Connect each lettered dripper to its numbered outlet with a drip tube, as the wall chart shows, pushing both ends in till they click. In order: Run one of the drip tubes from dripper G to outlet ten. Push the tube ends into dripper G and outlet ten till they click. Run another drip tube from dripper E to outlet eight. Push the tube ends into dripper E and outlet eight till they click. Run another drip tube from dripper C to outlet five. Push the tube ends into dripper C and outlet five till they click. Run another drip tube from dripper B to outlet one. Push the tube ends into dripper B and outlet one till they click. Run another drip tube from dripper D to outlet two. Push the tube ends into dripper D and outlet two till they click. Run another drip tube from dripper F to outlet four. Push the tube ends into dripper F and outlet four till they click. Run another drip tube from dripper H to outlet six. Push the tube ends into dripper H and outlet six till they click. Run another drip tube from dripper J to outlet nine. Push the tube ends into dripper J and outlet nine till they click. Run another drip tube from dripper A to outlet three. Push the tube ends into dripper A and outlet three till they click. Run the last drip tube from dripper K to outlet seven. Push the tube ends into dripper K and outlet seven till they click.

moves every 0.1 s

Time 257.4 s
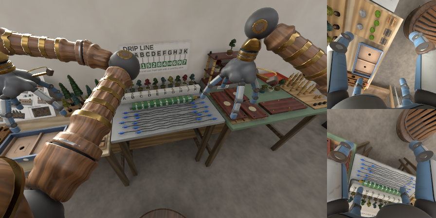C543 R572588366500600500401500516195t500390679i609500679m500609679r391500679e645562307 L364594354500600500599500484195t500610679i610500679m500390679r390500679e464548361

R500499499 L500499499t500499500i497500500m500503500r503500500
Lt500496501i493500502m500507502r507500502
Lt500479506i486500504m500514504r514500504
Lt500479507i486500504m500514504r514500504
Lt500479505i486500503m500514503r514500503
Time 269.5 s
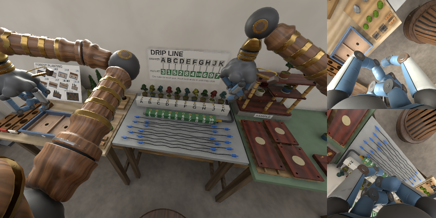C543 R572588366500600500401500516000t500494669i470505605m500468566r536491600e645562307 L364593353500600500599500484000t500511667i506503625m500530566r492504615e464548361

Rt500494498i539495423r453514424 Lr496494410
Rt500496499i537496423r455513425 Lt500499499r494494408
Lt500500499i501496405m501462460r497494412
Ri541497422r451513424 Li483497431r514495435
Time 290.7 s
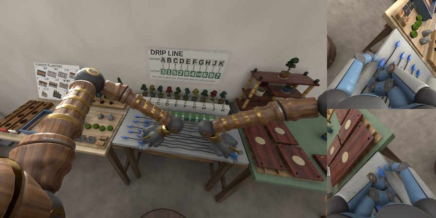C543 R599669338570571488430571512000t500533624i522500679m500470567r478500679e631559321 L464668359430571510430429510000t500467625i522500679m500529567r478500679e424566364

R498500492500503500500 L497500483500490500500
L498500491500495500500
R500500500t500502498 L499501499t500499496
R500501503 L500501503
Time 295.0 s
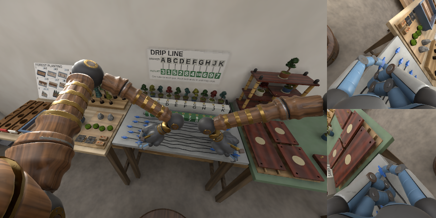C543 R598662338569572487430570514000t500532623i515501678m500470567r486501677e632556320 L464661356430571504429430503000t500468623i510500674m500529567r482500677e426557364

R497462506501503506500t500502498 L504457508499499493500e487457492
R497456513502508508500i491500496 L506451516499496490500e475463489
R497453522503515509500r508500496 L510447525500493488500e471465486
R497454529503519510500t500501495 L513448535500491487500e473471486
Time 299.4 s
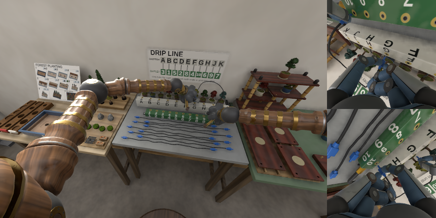C543 R585655408509569571509428569000t500532623i514500678m500470567r486501678e653566296 L558647438559569542444572459000t500468623i509500674m500529567r481500678e424578363

hold
L498499499
hold
hold
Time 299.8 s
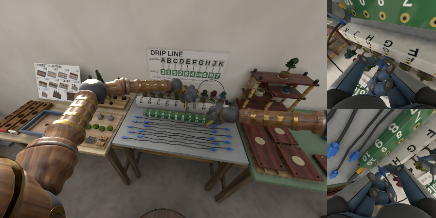C543 R585655408509569571509428569000t500532623i514500678m500470567r486501678e653566296 L557647438559569542444572459000t500468623i509500674m500529567r481500678e423578363

hold
hold
hold
hold
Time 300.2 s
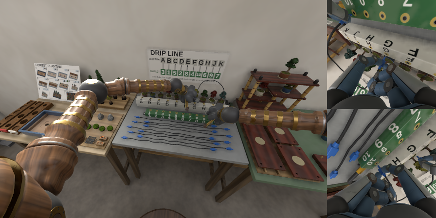C543 R585655408509569571509428569000t500532623i514500678m500470567r486501678e653566296 L557647438559569542444572459000t500468624i509500674m500529567r481500678e423578363

hold
hold
hold
hold
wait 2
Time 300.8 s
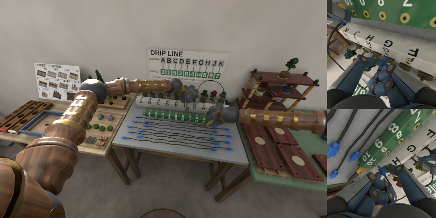C543 R585655408509569571509428569000t500532623i514500678m500470567r486501678e653566296 L557647438559569542444572459000t500468623i509500674m500529567r481500678e423578363

R499502499 L501503498504500502500
R498505499501500499500 L502507497507500504500
R498505499 L502506497
R499504499 L500504498
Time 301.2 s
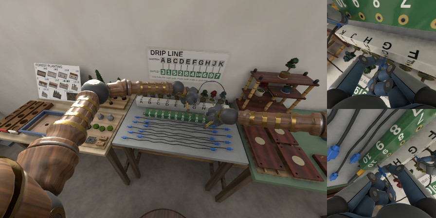C543 R584657408510569572509427568000t500532623i514500678m500470567r486501678e653568297 L558649437556569546441573464000t500468623i509500674m500529567r481500678e425579363

R499504499 L499504498
R499504499 L499504499
R499502499 L499502499
hold
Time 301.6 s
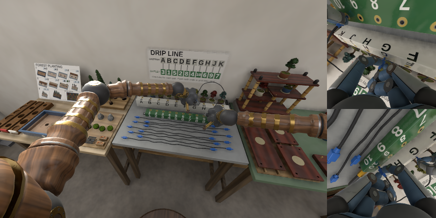C543 R585659408510569572509427568000t500532623i514501678m500470567r486502678e653570297 L558651437556568546442573464000t500468624i509500673m500529567r481500678e425580363

L499501499
hold
hold
R499501499500500501500
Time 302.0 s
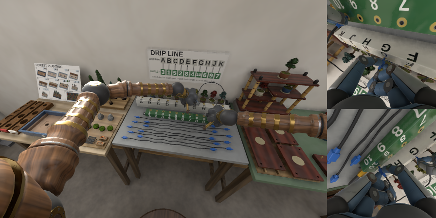C543 R585659408510569572509427568000t500532623i514501678m500470567r486502678e653570297 L558651437556569546442573464000t500468623i509499673m500529567r481499678e425580363

R500501499500500502500 L499501498501500501500
R500502499 L499502498
R499503499 L499503499500500500500
R499504499 L499505500
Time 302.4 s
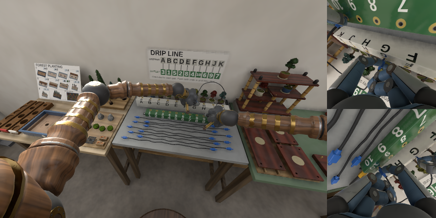C543 R585660408509569572510427568000t500532623i514502678m500470567r486502678e654571296 L558652437556569547441572464000t500468623i509499673m500529567r481499678e425580363

R499504499 L499505500
R499502499e498500503 L500501499
R499500500e498496504 L500497499
R499499500e498498504 Le503497501
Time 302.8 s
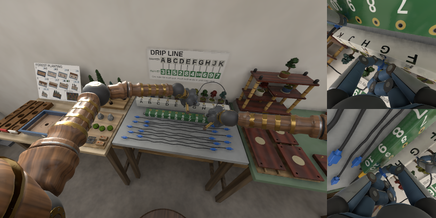C543 R585659408509569572510427568000t500532623i514502678m500470567r486503678e654569296 L558651437556569546441572464000t500468623i509500673m500529567r481500678e425580363

hold
hold
L499499499
hold
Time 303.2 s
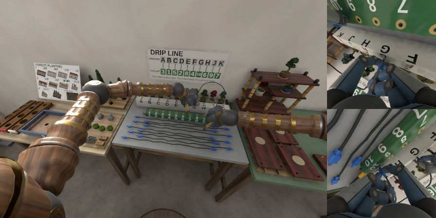C543 R585659407509569572510427568000t500532623i514502678m500470567r486502678e654570296 L558651437556569546441572464000t500468623i509500673m500529567r481500678e425580363

hold
Lt500499495i492500497r506500500
Lt500499496i491500495r511500495
Lt500498497r512500493
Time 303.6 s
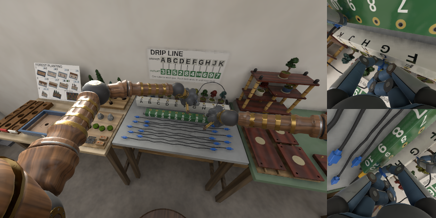C543 R585659407509569572510427568000t500532623i514502678m500470567r486502678e654570296 L558651437556569546441572464000t500468623i508500674m500529567r481500679e425579363

Lt500498498
Lt500498498
Lt500498497
Lt500499495
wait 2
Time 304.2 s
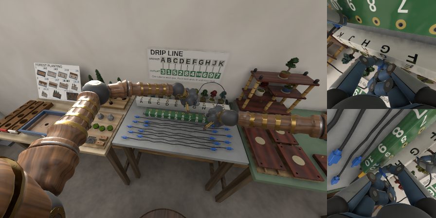C543 R585659407509569572510427568000t500532623i514502678m500470567r486502678e654570296 L558651437556569546441572464000t500468623i508500673m500529567r481500678e426580363

L498500499
L498500498499500499500
L498501498
L499503499
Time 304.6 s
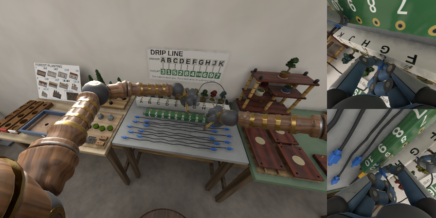C543 R585659407509569572510427568000t500532623i514502678m500470567r486502678e654570296 L558652437557569546442573463000t500468623i508499673m500529567r481499678e425580363

L499504499
L499504499
L499502499
R499500500
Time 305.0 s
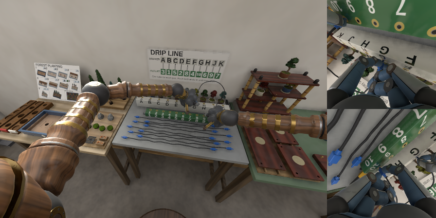C543 R585659408509569572510427568000t500532623i514502678m500470567r486502678e654570296 L558652437557568546442573464000t500468623i507498673m500529567r480498678e425581363

L500500500
hold
hold
hold
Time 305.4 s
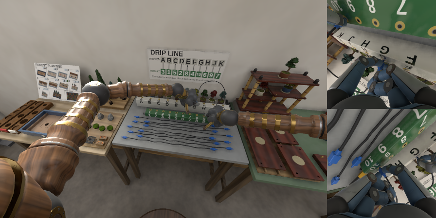C543 R585659408509569572510427568000t500532623i514502678m500470567r486502678e654570296 L558652437557569546442573464000t500468623i507499673m500529567r480499678e425581363

hold
hold
hold
hold
Lt500498498i506500501r496500500
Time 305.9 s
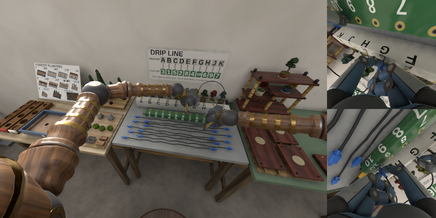C543 R585659408509569572510427568000t500532623i514502678m500470567r486502678e654570296 L558652437557569546442573464000t500468624i507499673m500529567r480499678e425581363

Lt500498497r494500500
Lt500499495
Lt500499495i506500500r497500500
Li508501503r501501501
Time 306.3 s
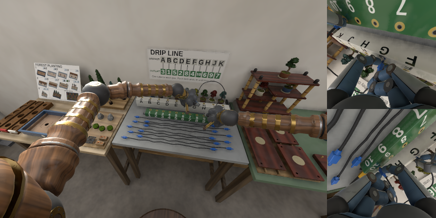C543 R585659407509569572510427568000t500532623i514502678m500470567r486502678e653570296 L558653437557569546442572463000t500468623i514499673m500529567r475499678e425581363

Lt500498497i510501505r502501501
Lt500498497i505501504
Lt500498498i503501503
Lr501500500
Li501501502
Li502501502
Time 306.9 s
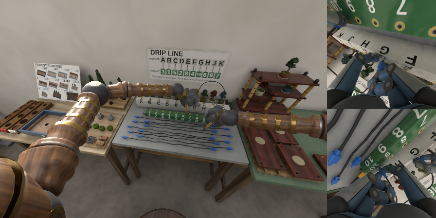C543 R585659408509569572510427568000t500532623i514502678m500470567r486502678e654570296 L558652437557569546442573463000t500467625i521499679m500529567r477500679e425581363

L499500499i503502502
Rt500502498i506500500r494500500 Lt500499496i504502501
hold
Rt500501495 Li505503501
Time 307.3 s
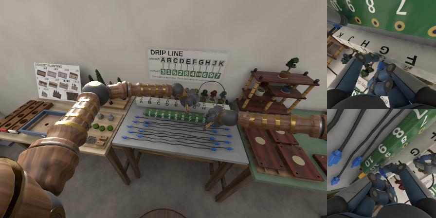C543 R585660407509569572510427568000t500532624i518502678m500470567r482502677e653570296 L558652437557569546442573463000t500468624i522499679m500529567r477500679e425581363

Ri506500500r494499500 Li505504501
Rt500501496i504499501r496499501 Lt500498497
Rt500502497r498499501 Lt500498498i505505501
Rt500502497r500499501 Li503505502
Rt500502498i500499500 Li502504502
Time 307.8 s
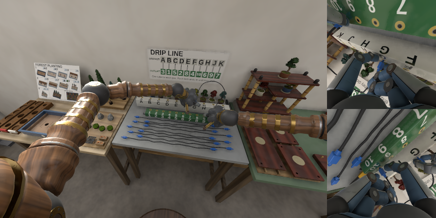C543 R585659407509569572510427568000t500532624i523501679m500470567r477501679e653570296 L558652437557568546442573463000t500467625i524500678m500529567r477500679e425581363

Rt500502498 Li498504501
Lt500499496i498503501
Lt500499495i498503501
Lt500499496i499502500
hold
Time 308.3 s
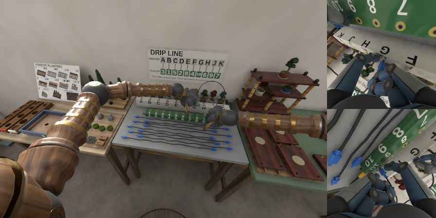C543 R585659408509569572510427568000t500533624i523500679m500470567r478501679e653570296 L558652437557569546442573463000t500467624i521500679m500529567r477500679e425581363

R499498500t500501496 L499499500t500498498i502502499
R499490503499499499500 L499487503497500500500i504502499
R500484506497499499500 L499475505493500499500i505501500
R500487504 L499479503i502499501
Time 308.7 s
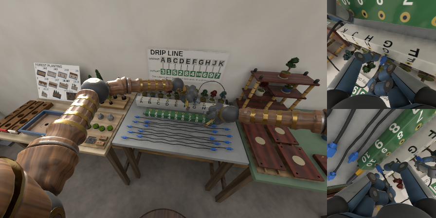C543 R585655409509570570509429570000t500533624i523500679m500470567r478501679e653566297 L558646439557571542443571459000t500467625i524502678m500529567r478500679e425577363

Rt500502498 Li499498501
Lt500499496
Lt500499495
L499499499t500499496i494500500r506500500
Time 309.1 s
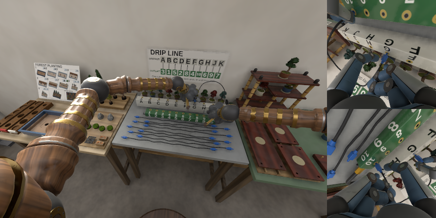C543 R585655409509571570509429570000t500533625i523500679m500470567r478501679e652565297 L558646438557571541442571459000t500467624i523500679m500529567r478500679e426576364

hold
Rt500501496 Lt500498498i494500500r506500499
Li492500498r508500497
Li491500497r508500497
